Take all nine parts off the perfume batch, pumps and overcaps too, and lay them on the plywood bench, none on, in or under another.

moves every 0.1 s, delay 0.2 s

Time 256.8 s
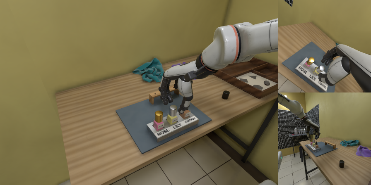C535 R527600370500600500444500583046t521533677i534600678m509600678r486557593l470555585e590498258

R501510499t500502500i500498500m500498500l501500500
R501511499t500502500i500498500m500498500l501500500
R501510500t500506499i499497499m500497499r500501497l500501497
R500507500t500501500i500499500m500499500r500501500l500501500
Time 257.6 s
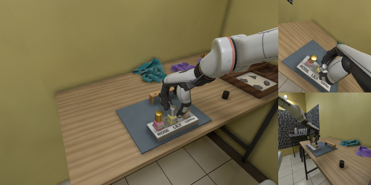C535 R527607370500600499444500583038t522537676i534596678m509597678r486557593l470556584e589497261

hold
Rt500504500i500496500m500496500
hold
Ri500496500m500496500
Rt500503500i500496500m500496500
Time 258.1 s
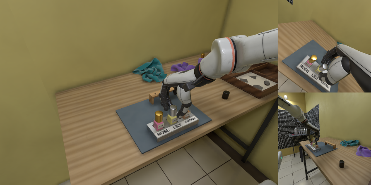C535 R527607370500600500444500583036t522538676i534595678m509595678r486557594l470556585e589497261

Ri500496500m500496500
Rt500503500i500496500m500496500
Rt499503500i500496500m500496500
Ri500496500m500495500
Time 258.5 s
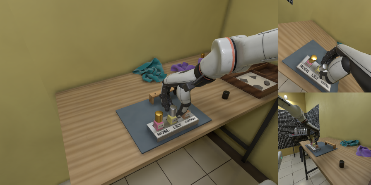C535 R527607370500600500444500583028t522541676i534590678m509590678r486557594l470556585e589497261

Rt500503500i500496500m500495500
Rt500499500i500501500m501500500
Rt501506499i499498499m500498499r500500499l501500499
Rt501513496i499495498m499495497r500500496l501500496
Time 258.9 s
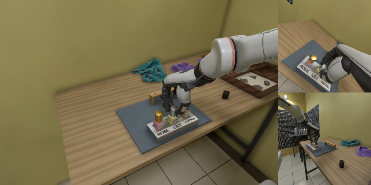C535 R527607370500600500444500583023t521543676i534587678m509587678r486557594l470556585e589497261

Rt502518495i499492497m499492496
Ri499492498r500500496l501501496
Rt501512497m500493498r500500496l501501496
Rt500509498i499494499m500495499r500501496
Rr500501496l500501497
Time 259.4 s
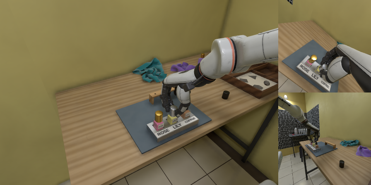C535 R527607370500600500444500583019t522546676i534586678m509586677r486557589l470556580e589497261

Rm500495498r500501496l500501497
Rr500501496l500501497
R501500499500498500500
R501500499500495500500r499501497l500501498
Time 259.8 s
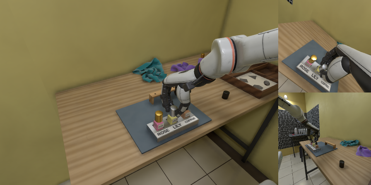C535 R527607370500600500444500583019t521545676i534586678m509586678r486558583l470558575e589497261

R501499500500493500500
R500499500499492500500r499502498l500501498
R500499500500492500500
R501499500500492500500
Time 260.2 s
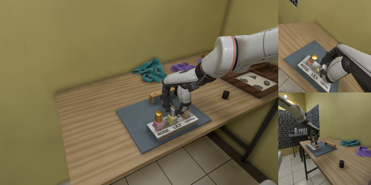C535 R527607370500600500438500579019t522545676i534586678m509585678r486559580l469559573e588497261

R501498499500492501500t499511497i499493498r500502500
R500498499499492501500t498513496i498492497m500494497
R500498500499492500500t498515495i498491497
R501499500500492500500t500516495m500493497
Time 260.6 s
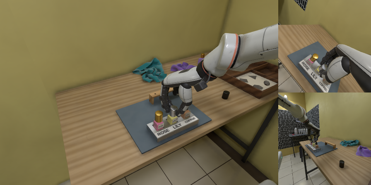C535 R527607370499600500429500571019t523545676i534587678m509585677r486561579l469559572e587497262

R501500500500492500500
R501499500500492500500
R501499501500492500500
R500499500500492501500
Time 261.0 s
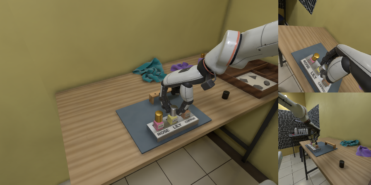C535 R527606370500600500421500561018t520546676i534586678m509586677r486561580l469559572e586496265

R500499500499492501500
R501499500499493500500
R501499500500493500500
R501499499500492500500
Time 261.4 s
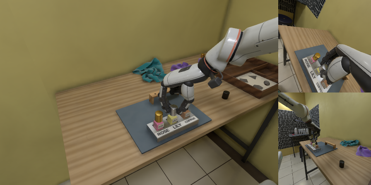C535 R527606370499600500414500551018t520546676i534585678m509586677r486561580l469559572e584496268

R501499500500492500500
R501499500500493500500
R501499500499493500500
R500499499499492500500t503515496
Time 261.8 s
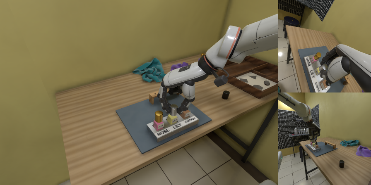C535 R527606370500600500409500540018t520546676i534585678m509586677r486561580l469559572e583496271

R500499500500492500500
R500498500500492500500
R501499500499492500500
R501499500499493500500
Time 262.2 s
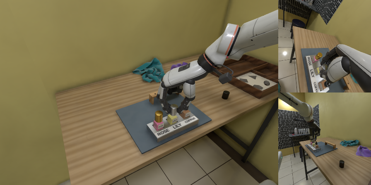C535 R527605370500600500404500529019t521546676i534586678m509586677r486561580l469559572e582495274

R501499500500494500500
hold
hold
hold
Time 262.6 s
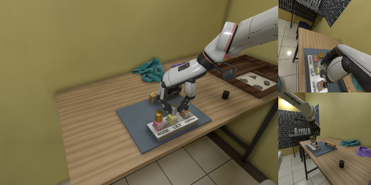C535 R527605370500600500402500519019t521546676i534586678m509586677r486561580l469559572e581495277

R500497499
R500495499
R500494500
R500495500
R500494500
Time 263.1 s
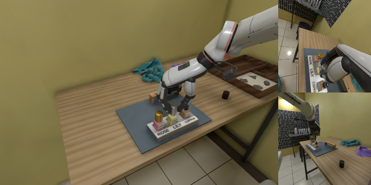C535 R527604370500600500402500520019t521546676i534586678m509586677r486561580l469559572e582495277

R501494500
R501494500t503514496r500500499
R501494500t502510497i499494498m500495498
R500494500
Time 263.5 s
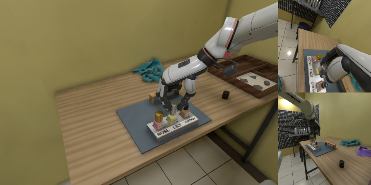C535 R527602370500600500402500519019t521546676i534586678m509586677r486561580l469559572e582495276

R500494499
R500494499
R501494500
R501494500
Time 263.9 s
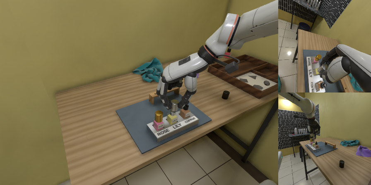C535 R527600370500600500402500520019t521545676i534586678m509586677r486561579l469559572e582495275

R501494500
R501495500
hold
hold
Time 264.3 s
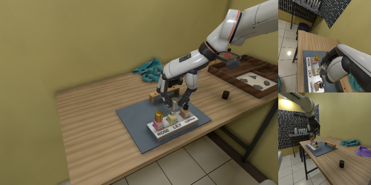C535 R527597370500600500402500520019t521545676i534586678m509586677r486561579l469559572e582495274

hold
R502493501
R505488503500501500500
R514489509500504500500t502511497
